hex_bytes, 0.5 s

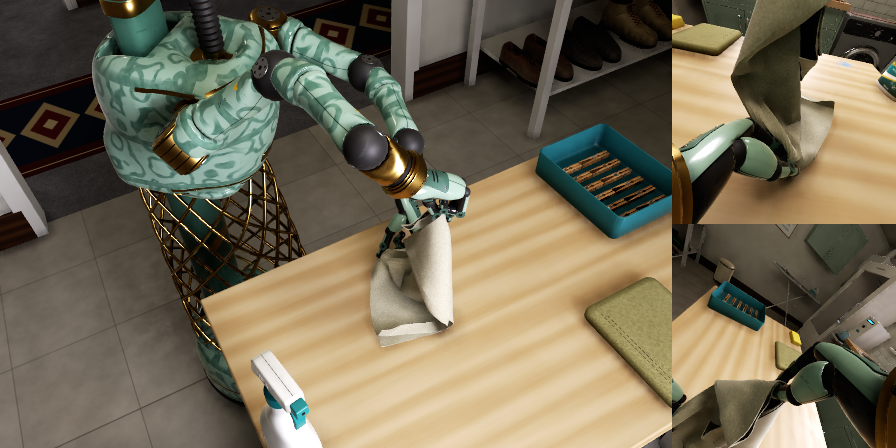R 121 641 597, 10 99 10, 100 -9 -1, 0, tips 12 33 105, 15 43 105, 5 38 53. L 39 824 681, -65 64 -40, -73 -39 57, 0, tips 12 -32 106, 14 -43 105, 5 -38 53. Camera 1626, -4 73 68, 100 6 0

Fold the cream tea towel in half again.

8069A6A22800800800FFF80080080080080080080080080079B82D831680808675FF3800800800800800800800800800
